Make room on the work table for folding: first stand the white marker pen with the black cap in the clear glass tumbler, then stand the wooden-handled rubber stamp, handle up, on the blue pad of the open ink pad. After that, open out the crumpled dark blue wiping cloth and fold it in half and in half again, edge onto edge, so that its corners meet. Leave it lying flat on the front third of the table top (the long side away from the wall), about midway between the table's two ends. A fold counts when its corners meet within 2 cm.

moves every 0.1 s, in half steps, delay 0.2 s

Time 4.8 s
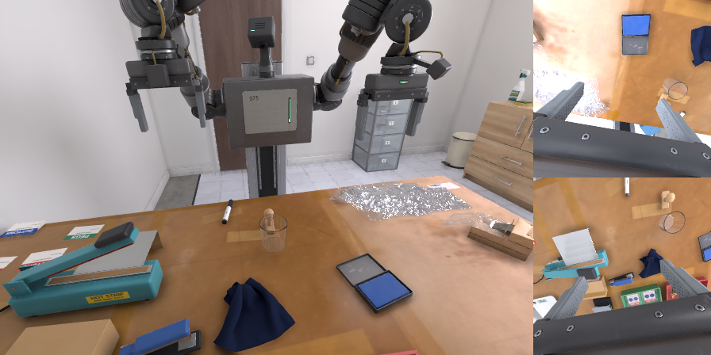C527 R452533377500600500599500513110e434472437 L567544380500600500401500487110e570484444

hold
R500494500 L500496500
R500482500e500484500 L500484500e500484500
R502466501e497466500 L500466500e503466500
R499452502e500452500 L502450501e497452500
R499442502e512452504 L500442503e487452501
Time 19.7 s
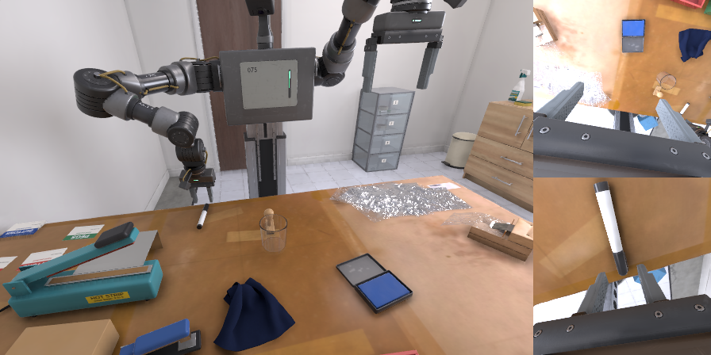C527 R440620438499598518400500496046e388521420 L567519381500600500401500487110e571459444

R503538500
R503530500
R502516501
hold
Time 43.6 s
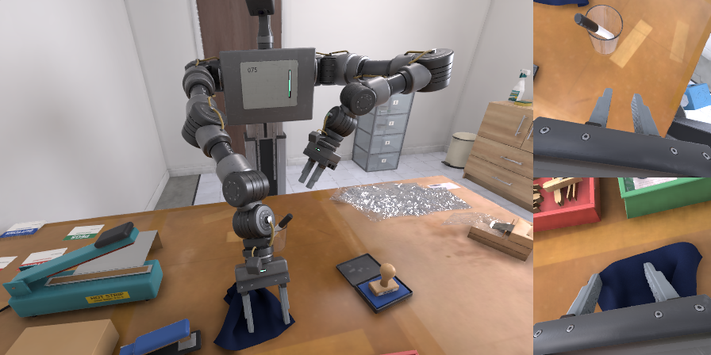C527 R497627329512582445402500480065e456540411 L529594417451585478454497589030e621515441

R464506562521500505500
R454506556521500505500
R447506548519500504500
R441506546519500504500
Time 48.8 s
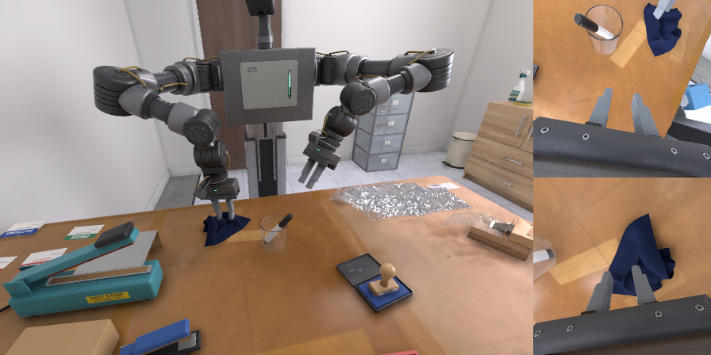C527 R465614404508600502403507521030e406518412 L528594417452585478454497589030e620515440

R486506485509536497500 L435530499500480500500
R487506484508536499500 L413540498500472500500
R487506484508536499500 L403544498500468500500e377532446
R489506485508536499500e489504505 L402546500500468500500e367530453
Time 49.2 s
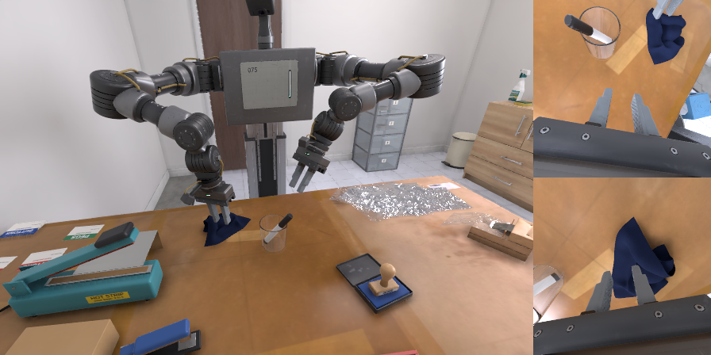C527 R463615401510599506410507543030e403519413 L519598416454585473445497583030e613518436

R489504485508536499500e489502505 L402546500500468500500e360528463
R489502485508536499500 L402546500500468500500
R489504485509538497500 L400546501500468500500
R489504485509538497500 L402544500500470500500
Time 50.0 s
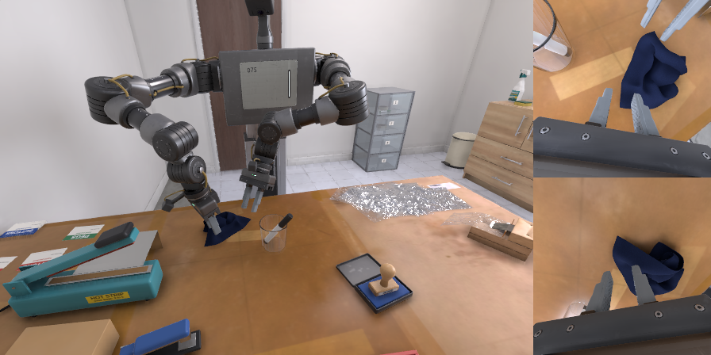C527 R458617395517598511443501582030e398523415 L481616416469585457415497553030e560533425

R494502488506526499500 Le506518502
R496502492503516500500
R497502498501508498500
hold
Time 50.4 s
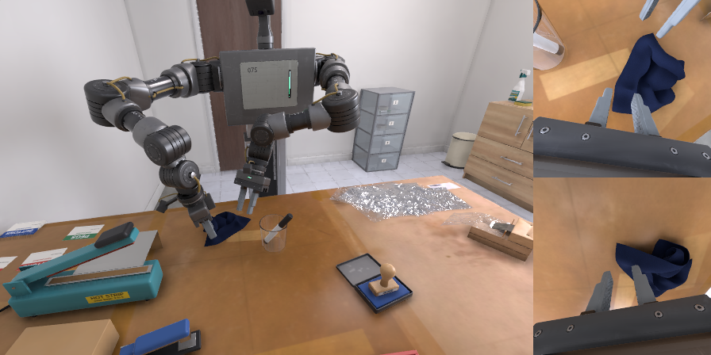C527 R456618392521597512462497592030e396525416 L479617416471585456414497551030e555538427

R500500500
hold
hold
hold
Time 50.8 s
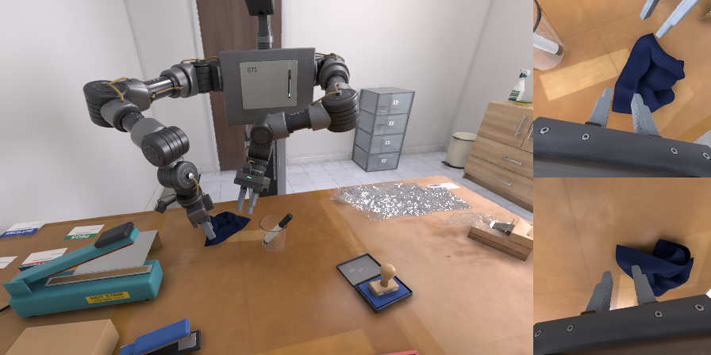C527 R456618392522597512463497593030e396526416 L479617416471585456414497551030e555538427

R500508500 L499508502
R500518500 L500520500e511532505
R502532501 L502534501e515550510
R502538501 L503540500
R500538503 L502538501
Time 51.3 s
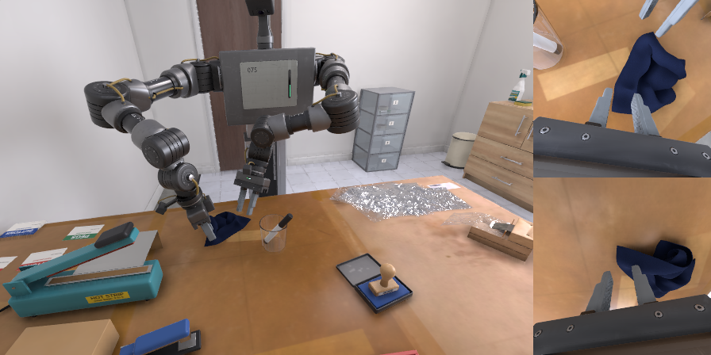C527 R456621392522597512463497593030e396528416 L478620416471585456414497551030e556544428

R499528502 L499528502
R499520502 L500518500
R500510500 L500510500
R500504500 L502506501
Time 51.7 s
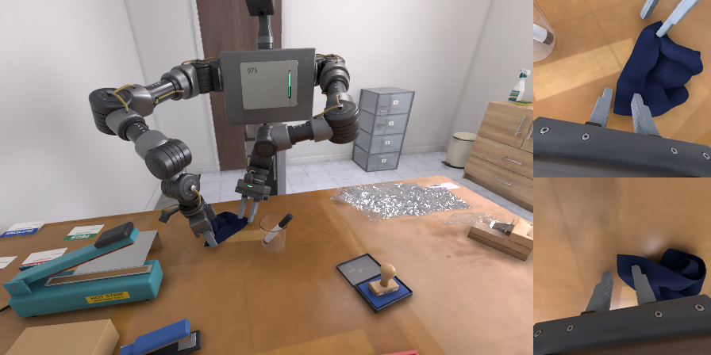C527 R456627392522597512463496593030e397531416 L479626416471585456414497551030e557548429

R500502500
hold
R500502500500500500470 L500502500500500500470
hold
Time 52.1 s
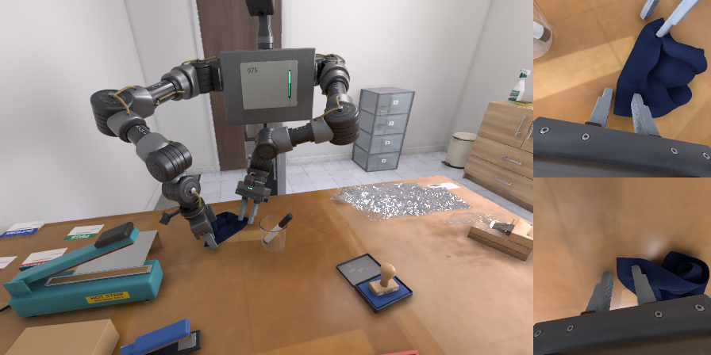C527 R456628392522597512463497593030e398532416 L479628416471585455414497551030e557549429

hold
hold
hold
hold
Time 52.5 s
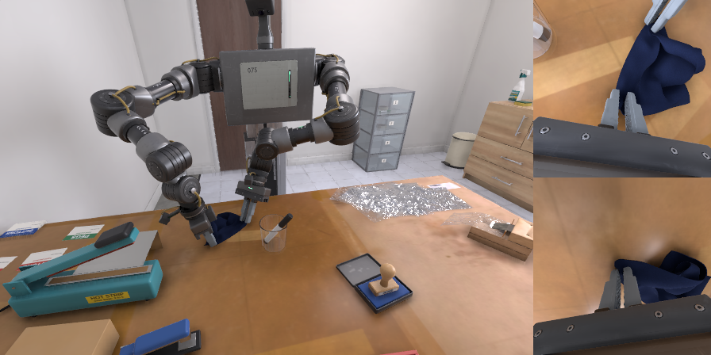C527 R456628392522597512463497593002e398532416 L479628416470584455414497551004e557549429

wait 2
R500500500 L500500500
R500492500e504486498 L500494500e500490500
R500480500e504474498 L500482500e500478500
R501466498e504462498 L502466501e502464501
R502456501e503456500 L502456501e503456500
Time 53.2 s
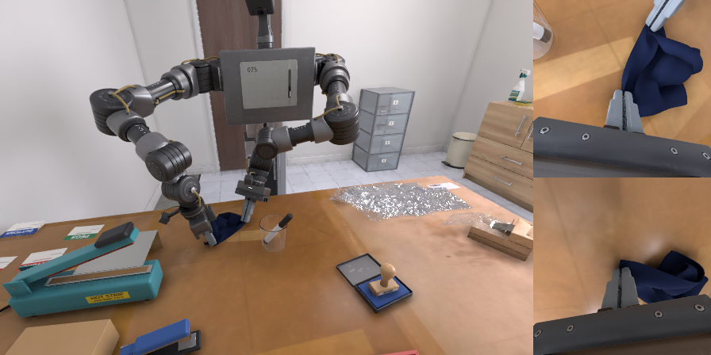C527 R456626392522597512463497593002e398529416 L479626416471585455414497551002e557547430

R502446501e501448498 L500446500e501448498
R500440500e498446499 L500440500e500446497
R498442499e498448499 L500442500e500446497
R500448500e500452500 L500448500e501450498
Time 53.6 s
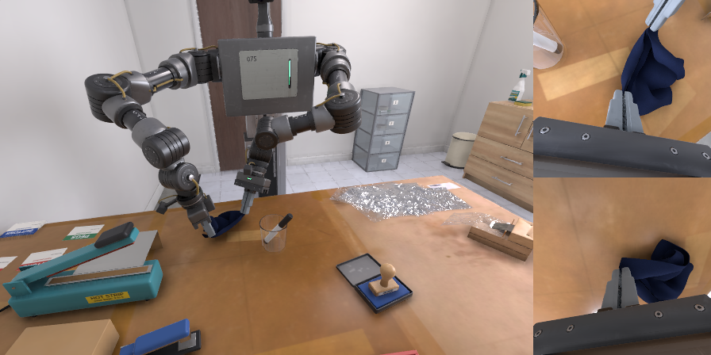C527 R456616392522597512463497593002e398519416 L479616416471585455414497551002e557537429

R500454503e503454500 L500454500e500452500
R502452501e501452498 L499452502e500452500
R500452500e501452498 L500452503e500452500
R500450500e501452498 L499450502e501452498
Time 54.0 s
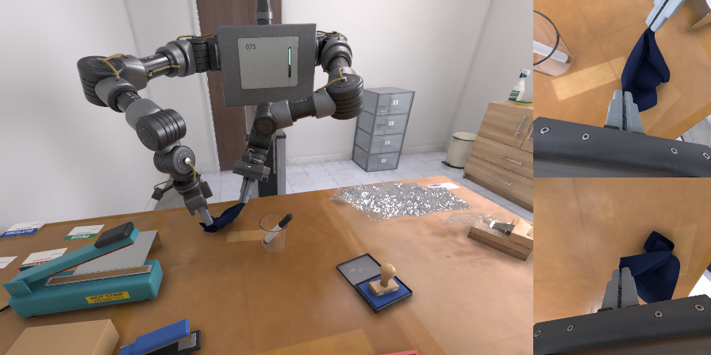C527 R456606392522597512463497593002e398509416 L479605416471585455414497551002e557527429

R500452500e501454498 L500452500e501454498
R500458500e501458498 L500458500e501456498
R500458500e503458500 L500458500e502458501
R500456500e503456500 L500456500e502456501
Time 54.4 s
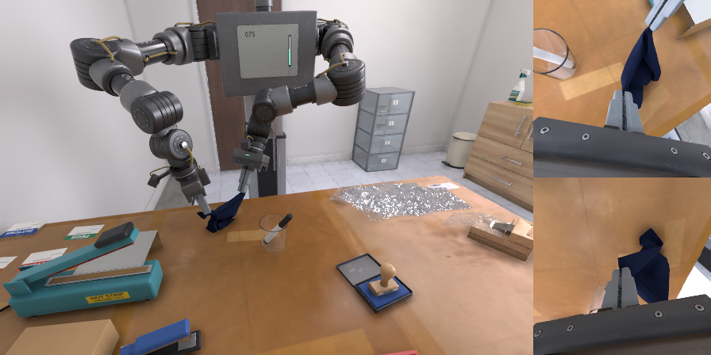C527 R456597392522597512463497593002e398502416 L479597416471585455414497551002e557520429

R500452500e500452500 L500452500e503452500
R499452502e501452498 L502452501e501450498
R499452502e500454500 L502452501e501452498
R500454500e501456498 L500456500e500454500
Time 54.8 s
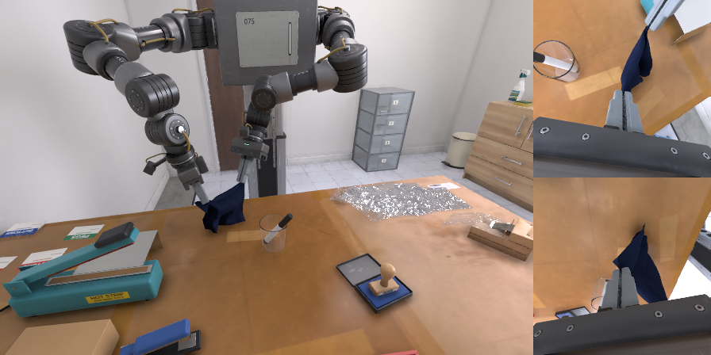C527 R456587392522597512463497593002e398490416 L479586416471585455414497551002e557508429

R502462501e504460498 L500462500e502458501
R502472501e506468499 L500472500e502466501
R500486500 L500486500e502482501
hold
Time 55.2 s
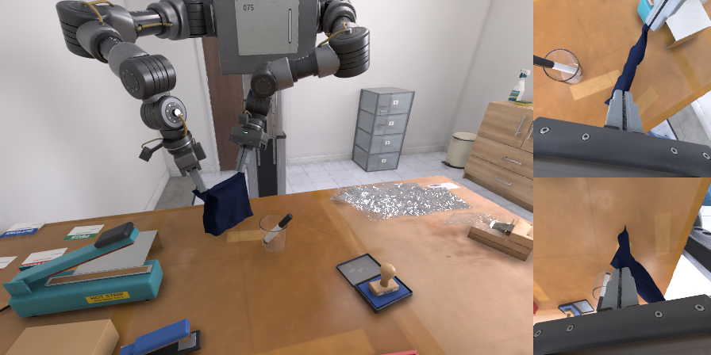C527 R456579392522597512463497593002e398482416 L479579416471585456414497551002e557500430

hold
L500498500
hold
hold
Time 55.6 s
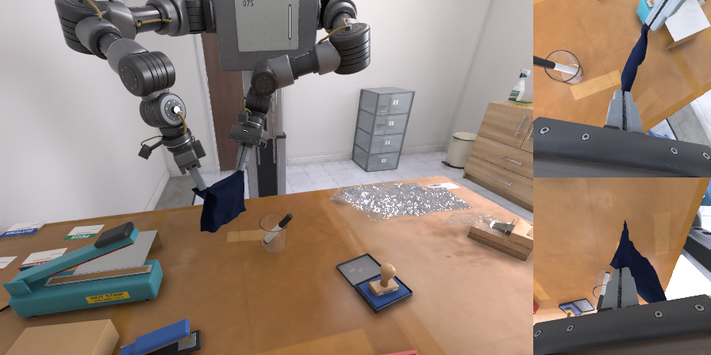C527 R456579392522597512463497593002e398481416 L479578416471585456414497551002e557499430

hold
hold
hold
hold
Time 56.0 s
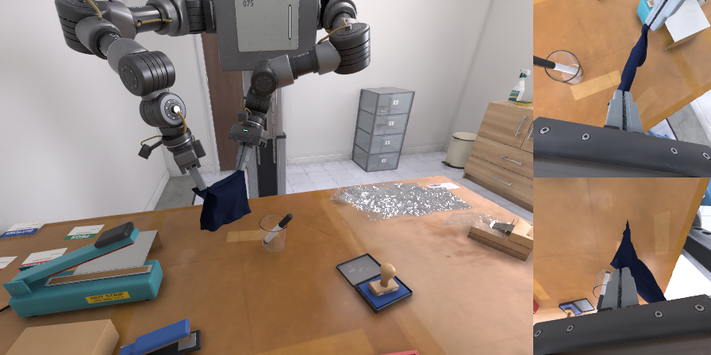C527 R456579392522597512463497593002e398481416 L479578416471585455414497551002e557499430

hold
hold
hold
hold
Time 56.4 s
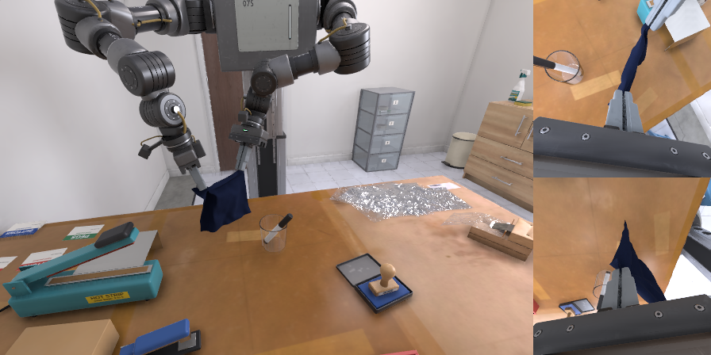C527 R456579392522597512463497593002e398481416 L479578416471585455414497551002e557499430

hold
hold
hold
hold
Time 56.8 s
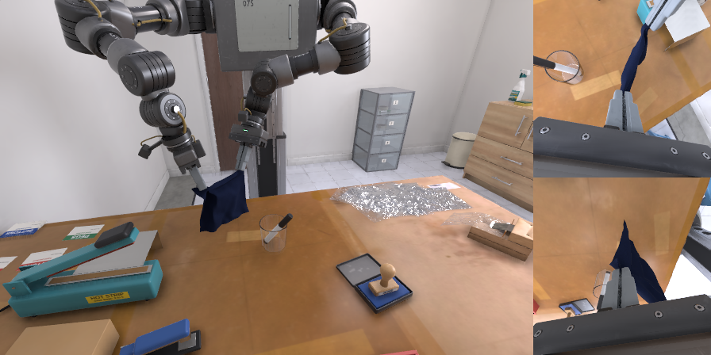C527 R456579392522597512463497593002e398481416 L479578416471585455414497551002e557499430

hold
hold
hold
hold
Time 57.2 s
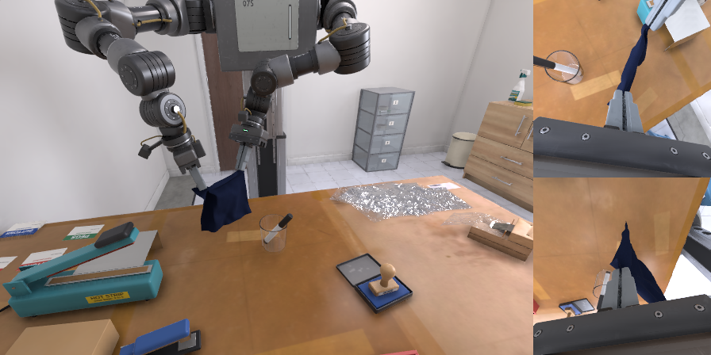C527 R456579392522597512463497593002e398481416 L479578416471585455414497551002e557499430

hold
hold
hold
hold
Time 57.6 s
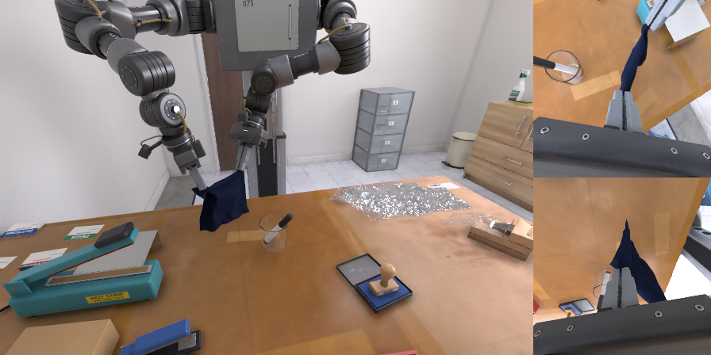C527 R456579392522597512463497593002e398481416 L479578416471585455414497551002e557499430

hold
hold
hold
hold
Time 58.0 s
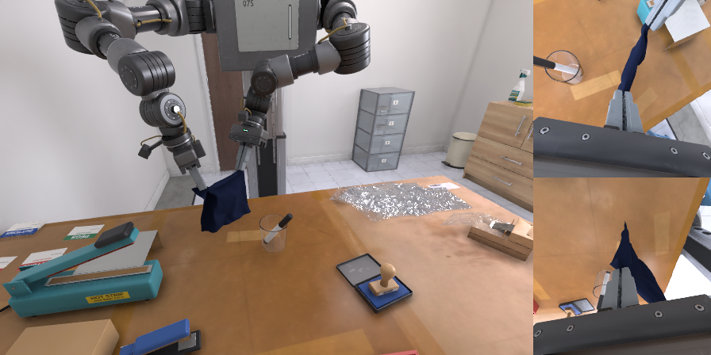C527 R456579392522597512463497593002e398481416 L479578416471585455414497551002e557499430

hold
hold
hold
hold
hold
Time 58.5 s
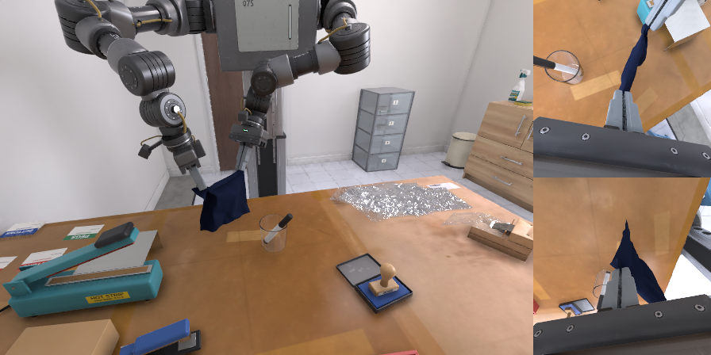C527 R456579392522597512463497593002e398481416 L479578416471585455414497551002e557499430

hold
R497500515 L501500513500504500500
R493500534500498500500 L498500528500508500500
R486500561501496498500 L495500553499516502500
R480500584 L492500575499522502500e503510502
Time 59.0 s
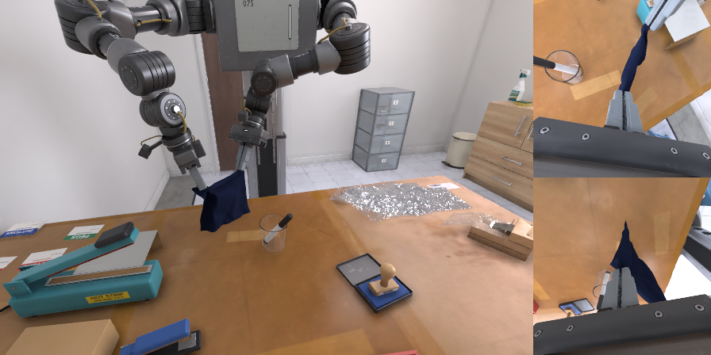C527 R455579394521597512463497593002e396482417 L479578417470585456415497552002e557500430

R475500599502496497500 L490500588499526502500e499508502
R476500605502494497500 L489500590499528502500e495510504
R476500605502494497500 L490500591499528502500e494514505
R476500605502494497500 L492502592499528502500e491516506
